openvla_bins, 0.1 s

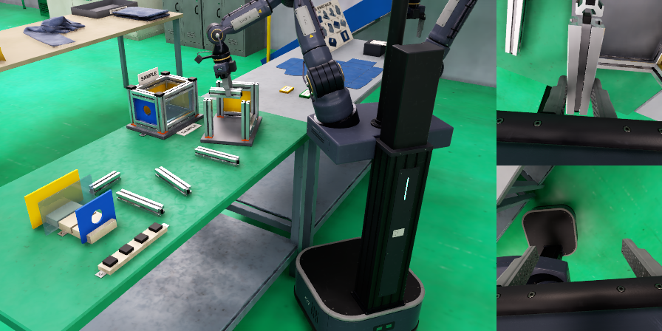R 663 -545 2083, 0 88 48, 95 -15 26, 110. L -71 -281 1889, 20 88 43, 18 -47 87, 30. Base. Camera 888, 0 -87 -49

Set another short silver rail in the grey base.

128 128 128 128 128 128 255 128 129 129 129 128 128 46 128 128 128
